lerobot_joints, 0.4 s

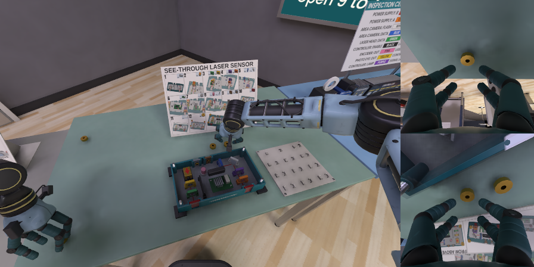R joints 99 25 -119 89 74 -59 -9, 584 -119 42, 40 -7 -91, 16 99 0, 38, tips 19 -27 131, 19 28 131, -19 27 131, -19 -27 131. L joints 100 111 -116 130 91 -99 126, 202 396 49, -40 -11 -91, 26 -96 0, 40, tips 18 28 131, 19 -28 131, -19 -27 131, -19 28 131. Torso joints 700. Base. Head 0 47. Camera 132 1 550, 68 0 -73, 0 -100 0
{"right_j1.pos": 99.1, "right_j2.pos": 25.3, "right_j3.pos": -118.9, "right_j4.pos": 88.6, "right_j5.pos": 73.5, "right_j6.pos": -59.0, "right_j7.pos": -9.0, "right_grip.pos": 34, "right_thumb_x.pos": 18.7, "right_thumb_y.pos": -26.9, "right_thumb_z.pos": 131.0, "right_index_x.pos": 18.6, "right_index_y.pos": 27.6, "right_index_z.pos": 131.2, "right_middle_x.pos": -18.6, "right_middle_y.pos": 27.3, "right_middle_z.pos": 131.4, "right_ring_x.pos": -18.6, "right_ring_y.pos": -26.8, "right_ring_z.pos": 131.4, "left_j1.pos": 100.0, "left_j2.pos": 110.8, "left_j3.pos": -116.3, "left_j4.pos": 130.0, "left_j5.pos": 90.5, "left_j6.pos": -98.9, "left_j7.pos": 126.4, "left_grip.pos": 35, "left_thumb_x.pos": 18.4, "left_thumb_y.pos": 27.9, "left_thumb_z.pos": 131.1, "left_index_x.pos": 18.6, "left_index_y.pos": -27.9, "left_index_z.pos": 131.1, "left_middle_x.pos": -18.6, "left_middle_y.pos": -27.4, "left_middle_z.pos": 131.3, "left_ring_x.pos": -18.6, "left_ring_y.pos": 27.9, "left_ring_z.pos": 131.2, "t1.pos": 699.8, "forward.pos": 0.0, "left.pos": 0.0, "turn_left.pos": 0.0, "pan.pos": 0.1, "tilt.pos": 47.0}

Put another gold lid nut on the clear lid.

{"right_j1.pos": 97.1, "right_j2.pos": 24.4, "right_j3.pos": -119.4, "right_j4.pos": 87.5, "right_j5.pos": 71.9, "right_j6.pos": -58.1, "right_j7.pos": -7.5, "right_grip.pos": 20, "right_thumb_x.pos": 18.7, "right_thumb_y.pos": -18.1, "right_thumb_z.pos": 131.0, "right_index_x.pos": 18.6, "right_index_y.pos": 19.0, "right_index_z.pos": 131.2, "right_middle_x.pos": -18.6, "right_middle_y.pos": 18.6, "right_middle_z.pos": 131.4, "right_ring_x.pos": -18.6, "right_ring_y.pos": -18.1, "right_ring_z.pos": 131.3, "left_j1.pos": 100.0, "left_j2.pos": 110.8, "left_j3.pos": -116.3, "left_j4.pos": 130.0, "left_j5.pos": 90.5, "left_j6.pos": -98.9, "left_j7.pos": 126.4, "left_grip.pos": 35, "left_thumb_x.pos": 18.4, "left_thumb_y.pos": 27.4, "left_thumb_z.pos": 131.4, "left_index_x.pos": 18.6, "left_index_y.pos": -27.5, "left_index_z.pos": 131.6, "left_middle_x.pos": -18.6, "left_middle_y.pos": -27.7, "left_middle_z.pos": 131.3, "left_ring_x.pos": -18.6, "left_ring_y.pos": 27.6, "left_ring_z.pos": 131.2, "t1.pos": 699.8, "forward.pos": 0.0, "left.pos": -0.1, "turn_left.pos": 0.0, "pan.pos": 0.1, "tilt.pos": 47.0}
